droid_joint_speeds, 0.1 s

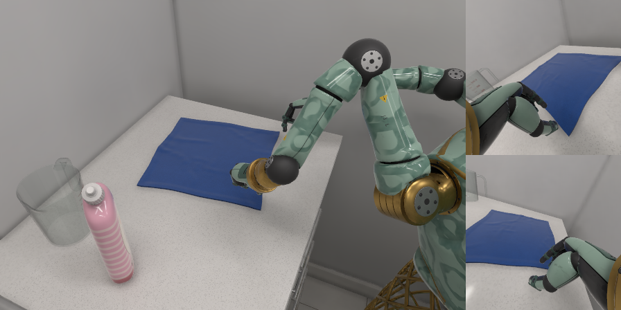R joints 101 -10 75 51 110 38 -140, 464 175 78, -22 42 -88, 89 46 0, 18, tips 13 18 104, 13 61 105, 5 37 62. L joints 147 3 -66 136 -76 56 80, 308 365 79, 22 -28 -93, -79 -61 0, 18, tips 12 -18 105, 13 -61 105, 6 -37 62. Torso joints 683. Camera -196 599 632, 72 -27 -64, -36 -93 -1

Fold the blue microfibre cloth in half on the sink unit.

[0.00, 0.00, 0.00, -0.01, 0.00, 0.00, -0.01, 0.78, 0.000, 0.000, 0.000, 0.000, 0.000, 0.000, 0.000, 0.000, 0.000, -0.14, 0.06, 0.18, 0.05, 0.31, -0.01, -0.20, 0.77, 0.000, 0.000, 0.000, 0.000, 0.000, 0.000, 0.000, 0.000, 0.000, 0.000]
